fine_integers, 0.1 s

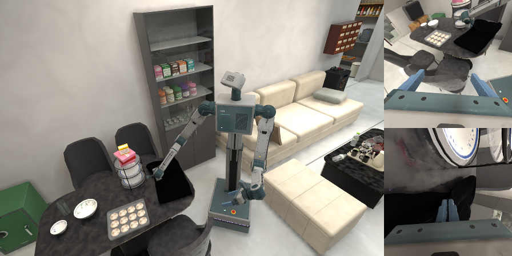R 343 -680 819, -50 -50 -71, -50 -50 71, 3. L 664 27 1100, 1 -83 -56, -94 19 -29, 110. Camera 1448 114 2162, -79 -28 -55, -28 96 -8
34313,-68030,81873,22103,-9052,-3767,313,66444,2711,109953,13690,-19563,10386,11000

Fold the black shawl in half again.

34255,-68002,82057,22091,-9069,-3809,470,66482,2710,109921,13691,-19564,10393,11000
